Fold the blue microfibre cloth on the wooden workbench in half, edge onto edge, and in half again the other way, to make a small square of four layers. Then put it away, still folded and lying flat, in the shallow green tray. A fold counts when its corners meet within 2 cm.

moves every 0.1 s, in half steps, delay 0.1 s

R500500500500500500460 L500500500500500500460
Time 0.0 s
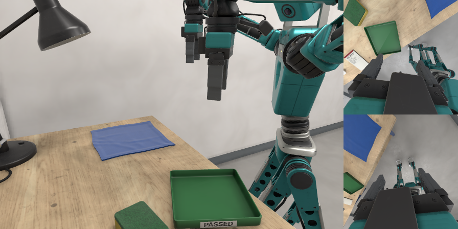C519 R522527480500600500531500595094e563484541 L527534382500600500531500595094e586486339

R487508496499496502460 L492506512499496502460
R467518493498488508460 L479516531501488502460
R445532490499482512500 L463530550501482504460
R431544487498476514460 L454538560502476507460
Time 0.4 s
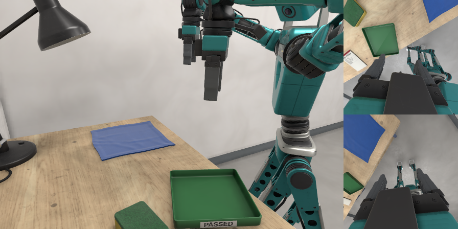C519 R517530479496600499525502597080e562486540 L524536387498600500525500597078e582487339

R425552485498472516460 L452546565502472509460e433482524
R423558484496470520463 L452552567502470509465e435460540
R425564485496468522500 L454556568502470509500
R429568486496468520500 L455558564503468511500
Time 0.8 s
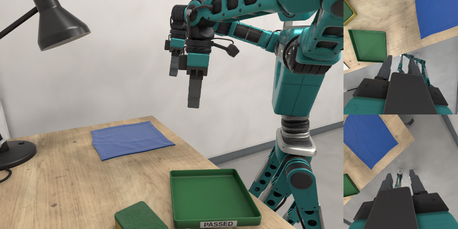C519 R500542476485599495504506600044e557493535 L514547401493600499504501600042e567483345

R435570486496470520500 L456562558503468511500
R441572487496470520500e491546495 L459564555503470511500
R445574490496468520500e494546498 L462564552503470511500
R449574490496468522500e492550498 L468566547503470511500
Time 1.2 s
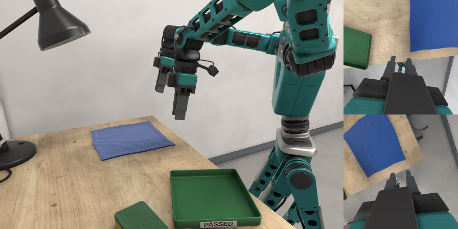C519 R487557473473595488480507598029e554504532 L505561413486599498481499598030e552475359

R455578489496472520500e495554496 L470568539504472509500e438518549
R461580491496476515500e495554490 L474568534502478507500e442546529
R469574493497482512500 L480564526502482507500e451544526
R478560496498486508500 L484554520502486507500e463528529
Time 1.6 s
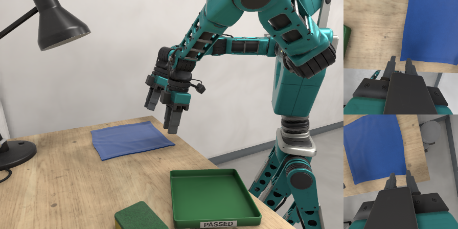C519 R477575471465591479460506591029e553515531 L499576422481598496463497593030e538478370

R488538499500492506500 L490534512501492504500
R494516498 L496514505
hold
hold
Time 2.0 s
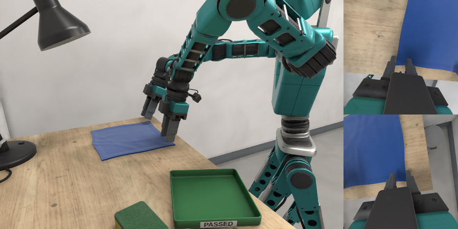C519 R475581471463590477455504589029e552521529 L497582424479598495458495591030e533482375

R502502501 L500502500
R501514502 L500514500
R501526502 L502526501
R501530502 L502528501
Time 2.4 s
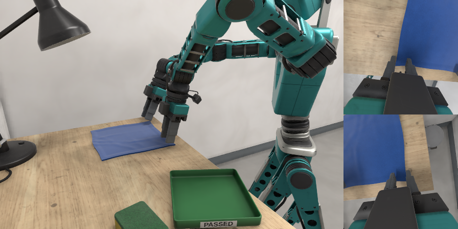C519 R475583471463590477455504589029e552521529 L497584424479598495458495591030e532483375

R502524501 L500524500
R500514500 L500514500
hold
hold
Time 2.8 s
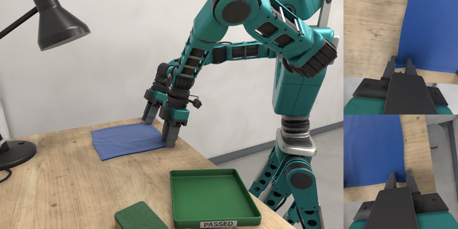C519 R475587471462590477455504589029e553524529 L497587424478598496458495591029e530484377

R504504495501500496490 L499504504501500498490
R505502489501500496490 L495502511501500498490
R506502485501500498490 L492502514500500500490
R505502489501500498490 L495502511498500499490
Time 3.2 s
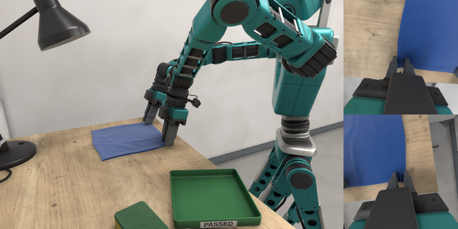C519 R476587470464590477455505589019e553524528 L496587426479598496458494591019e530485377

R505502491501500498490 L496502507498500499490
R501502496500500500492 L497502503500500500490e497510495
R500502500502500501495 L500502500500500500494
L501502498500500500495
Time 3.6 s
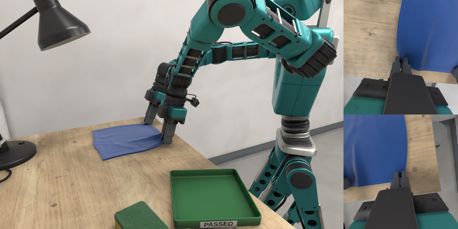C519 R477587468464590477455505589005e552524527 L496587427479598496458495590009e529485378

L501502498498500499495
hold
hold
R500502500500500500490
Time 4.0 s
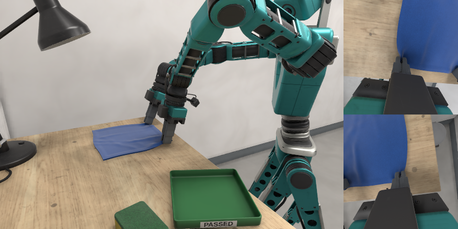C519 R477586468464590477455504589004e552524527 L496587427479598495458495591005e529486378

hold
hold
R511480499 L511480497
R523454494 L523456494
R532432488 L533434493
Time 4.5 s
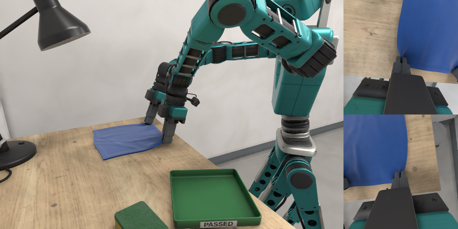C519 R478585468464590477455504589003e552523528 L497586427479598495458495591005e530485377

R539420486 L541422489
R547416482e505440520 L547416482
R552414477 L550414477
R552416469 L552416469
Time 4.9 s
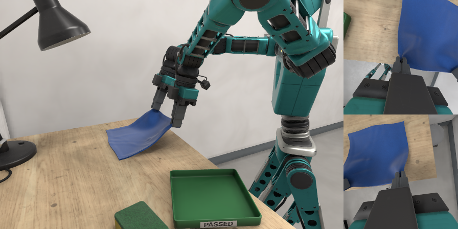C519 R486569465463590477455504589003e553512534 L505569425479598496458495591005e540477368

R550422464 L550424464
R543436460 L544436461501500498500
R537448459 L539446459
R532454453e502464471 L532454455
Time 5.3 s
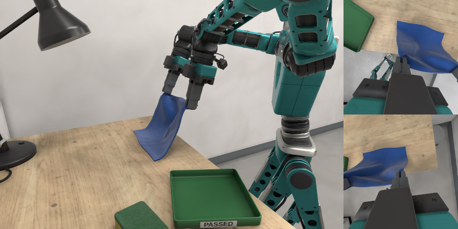C519 R497552458464590477455504589003e555502534 L516552417479598496458494591005e555477354

R526460451 L526460453
R519462464 L519462462e529546465
R510462478 L511462476
R504462493 L505462491
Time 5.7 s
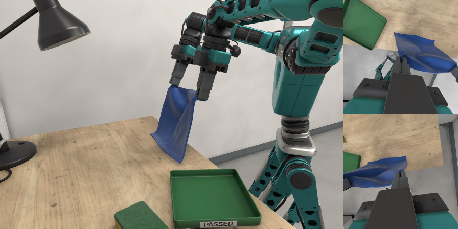C519 R503542448464590478455504589003e555495527 L522543408479598497458494591005e565487344

R501464498 L501464498
R495470496 L495472496
R487480494 L488480492
R479494492 L480492490
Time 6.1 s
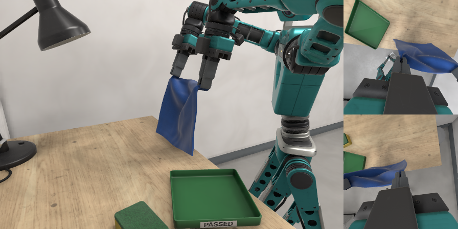C519 R503534447464590477455504589003e555492525 L522535407479598496458495591005e567486343

R476506489 L476506489
R476516489 L476516489
R476520489 L476520489
R471522485 L473522486
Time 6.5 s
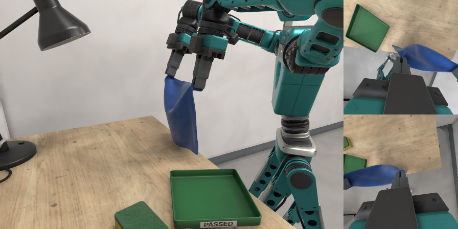C519 R498535445464591477455504589003e555494521 L517536404479598496458495591005e566487343

R467524484 L467524484
R465526484499500502500 L463526483
R463528483497500503500 L463530483
R460538480495500511500 L460538480
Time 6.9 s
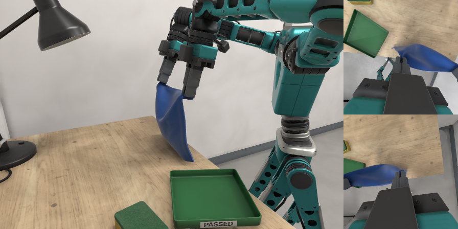C519 R491540442464590477455504589003e553498514 L510541401480598496458495591005e564489343

R454546479493500519500 L455548477
R451554476489500524500e496530493 L449556475
R450558477488500526500 L446562476
R460564480490500522500 L457568482
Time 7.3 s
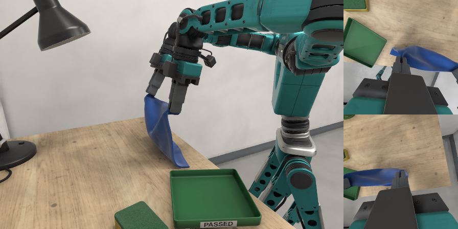C519 R482550437454584472454504589003e552505510 L501551396480598496458495591005e561492344

R474568488491500516500 L475568487499500502500
R496560499496500505500 L497558497
R513548506502500494500 L513546506
R511526505 L512526508
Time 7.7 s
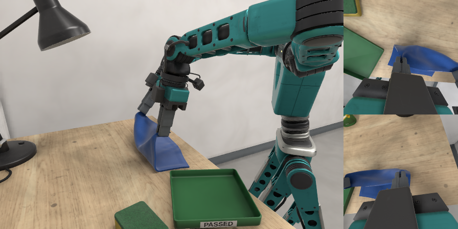C519 R476564434445577468454504589003e551514510 L495566393479598496458495591005e557494345

R505510504
hold
R500500500
hold
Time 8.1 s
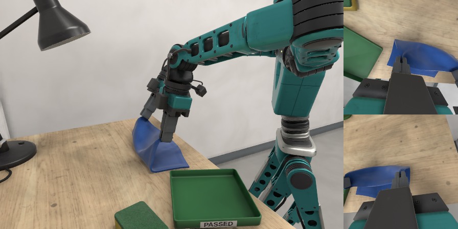C519 R478568435447579468454504589003e551515510 L496569394479598496458495591005e556495345

hold
hold
R519506505504504493500 L510506501500504500500
R540516513506510487500 L520516504500510500500
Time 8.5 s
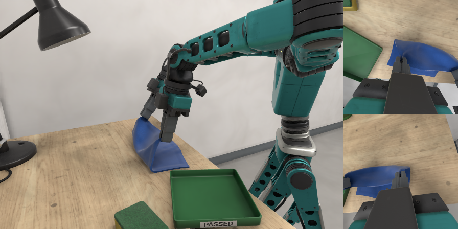C519 R478568435447579469454504589003e551515510 L496569394479598496458495591005e556495345

R553530517508516479500 L527528508500516500500
R555542518509518476500e501494498 L531538509500518500500
R544548513509514477500e500504492 L527546508500514500500
R531546509506510485500 L521546506500510500500
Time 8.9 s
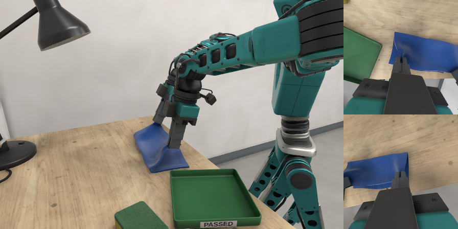C519 R489575439457588479465505594003e551514512 L503576396479598498469495595005e558500342

R519544505505506491500 L515542504500506500500
R511536505 L512534503
R506520502 L506520502
hold
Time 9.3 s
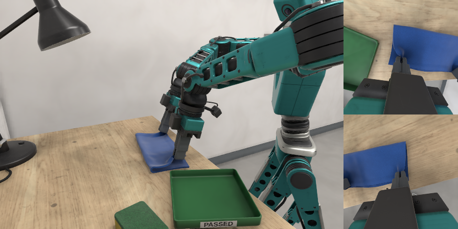C519 R493584440461591483469504595003e551517510 L506584397478598499472495596005e558502342

hold
hold
L500500500
R498500499500500500530 L500500500500500500531
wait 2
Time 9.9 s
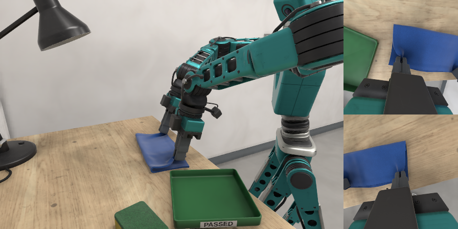C519 R493584440461591483469504595008e551518511 L506585397478598499472495596005e557502342

hold
hold
hold
R500496500 L500496500
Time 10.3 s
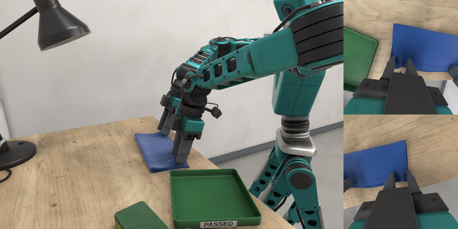C519 R493584440461591483469504595033e551518510 L506585397478598499472495596036e557502342

R500476500 L500480500
R503454503500502500500 L500464500e515510490
R510440515501506498500 L499468498503502497500e515520490
R520436531502508494500 L495484495505502495500e513522491
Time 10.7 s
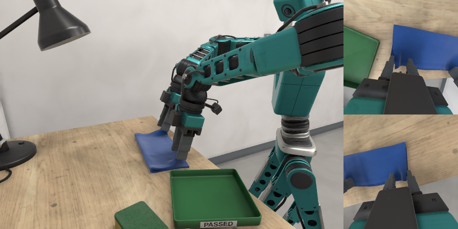C519 R493579440461591483469504595033e551515511 L505580397478598499472495596036e559503341

R533442551501510490500 L493496490505500497500e513520491
R545452567503512490500 L491498487505500497500e513518491
R553462577502512492500 L492498485507500496500e515514492
R556468580502510492500e520464583 L492500485507500496500e510508495
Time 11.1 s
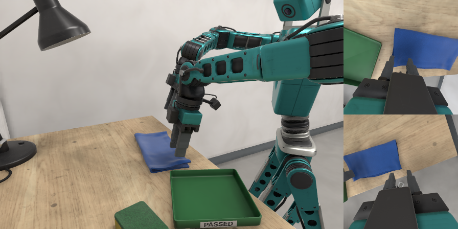C519 R500566450465593487477505597033e552506523 L504578395481598503473491596036e562508339

R556470582503510490500e525466580 L491500487505502497500
R555472584503512490500e529470575 L491500487505502497500
R557476583503514490500 L491500487505500497500
R557478583503514488500 L493502490505500497500
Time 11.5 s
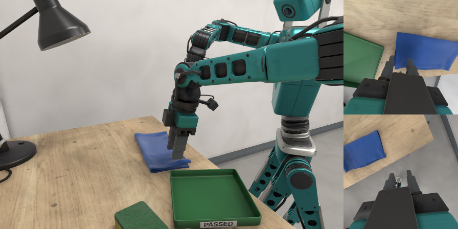C519 R512559468469595491485504599033e557498540 L502578392484598508473487596036e564507338

R556480582503512488500 L495504490505500497500
R552482579503512488500 L495504490505500497500
R547488569503512490500e540488555 L494504492505500497500
R538494555502510492500e535490543 L495504495
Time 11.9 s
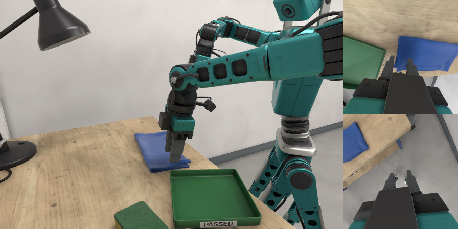C519 R524554486475597496495503600033e566495556 L501579389486598512473484595036e564506338

R522498531
R507500512
R501500502501500498500
hold
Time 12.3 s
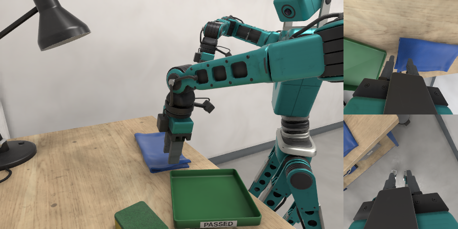C519 R529553494478598498499502600033e571494562 L500579389487598514473483595036e564506338

L500502500
L499512504
L498522508
L498526508
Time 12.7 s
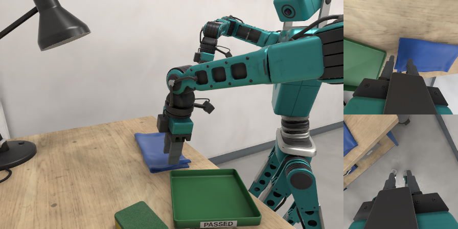C519 R529553494479598498500502600033e571494562 L500580389487598514473483595036e564508338

L499526504
L499522502
L500518500
L500512500
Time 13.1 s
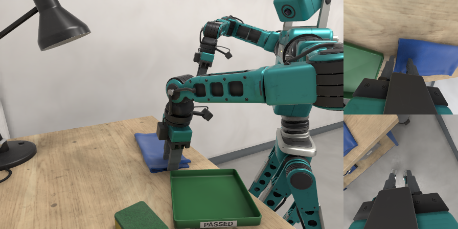C519 R529553494479598498500502600033e571494562 L500586390487598514473483595036e564517338

hold
hold
L500502500500500500464
L500504500
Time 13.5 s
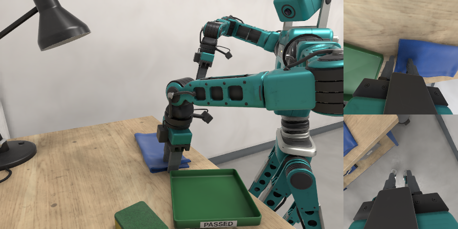C519 R529553494479598498500502600033e571494562 L500587390487598513473483595036e564519338

hold
hold
hold
hold
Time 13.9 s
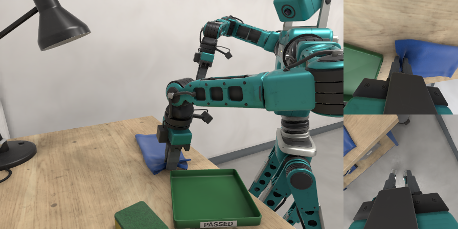C519 R529553494479598498500502600033e571494562 L500587390486598514473483595009e564519338

hold
hold
L499482504491500495500
L497458510481500493500
L492440521477498493500
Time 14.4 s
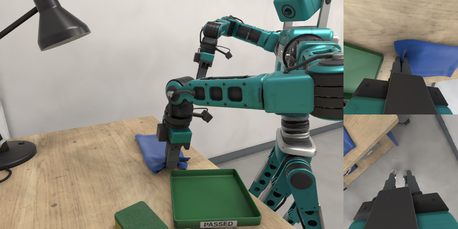C519 R529553494479598498500502600033e571494562 L500585391488599511473486595007e564525339

L489432530475498493500
L489440538477498493500
L485454544481498495500e428526563
L485464546485498496500e434484548
